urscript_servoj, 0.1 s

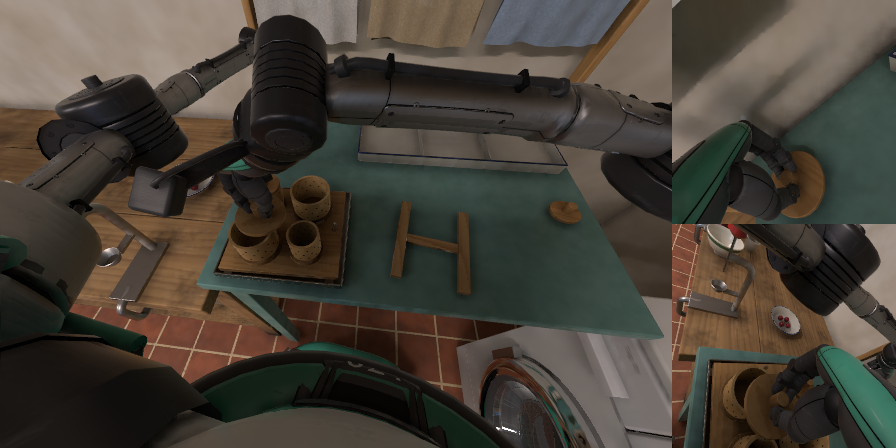R joints 93 7 -82 115 65 -71 46, 290 190 152, 0 0 -100, 43 90 0, 10, tips 14 34 124, 24 59 125, 6 58 125, -10 43 56, -22 42 51. L joints 82 28 -75 37 68 -50 15, 734 309 31, 0 -1 -100, -100 -6 0, 10, tips 15 -32 124, 24 -57 126, 7 -56 125, -10 -43 56, -22 -42 51. Torso joints 280. Base. Head 14 52. Camera 110 19 431, 53 15 -83, 25 -97 -2
servoj([1.6193, 0.1259, -1.4342, 2.0043, 1.1428, -1.2401, 0.8017]) # right
rq_move(230) # right
set_thumb([0.014, 0.034, 0.124]) # right
set_index([0.024, 0.059, 0.125]) # right
set_middle([0.006, 0.058, 0.125]) # right
set_ring([-0.010, 0.043, 0.056]) # right
set_little([-0.022, 0.042, 0.051]) # right
servoj([1.4351, 0.4887, -1.3162, 0.6401, 1.1855, -0.8708, 0.2584]) # left
rq_move(228) # left
set_thumb([0.015, -0.032, 0.124]) # left
set_index([0.024, -0.057, 0.126]) # left
set_middle([0.007, -0.056, 0.125]) # left
set_ring([-0.010, -0.043, 0.056]) # left
set_little([-0.022, -0.042, 0.051]) # left
set_torso([0.280])
set_base([0.000, 0.000, 0.0000])
set_head([0.2503, 0.9001])

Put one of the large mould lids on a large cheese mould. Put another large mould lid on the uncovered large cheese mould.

servoj([1.6057, 0.0538, -1.4500, 1.9356, 1.1222, -1.2165, 0.7881]) # right
rq_move(255) # right
set_thumb([0.015, 0.045, 0.120]) # right
set_index([0.023, 0.052, 0.122]) # right
set_middle([0.007, 0.055, 0.124]) # right
set_ring([-0.010, 0.043, 0.055]) # right
set_little([-0.021, 0.041, 0.051]) # right
rq_move(255) # left
set_thumb([0.018, -0.045, 0.120]) # left
set_index([0.022, -0.048, 0.123]) # left
set_middle([0.006, -0.052, 0.123]) # left
set_ring([-0.010, -0.043, 0.055]) # left
set_little([-0.021, -0.042, 0.051]) # left
set_base([0.000, 0.000, -0.0002])
set_head([0.2492, 0.8996])
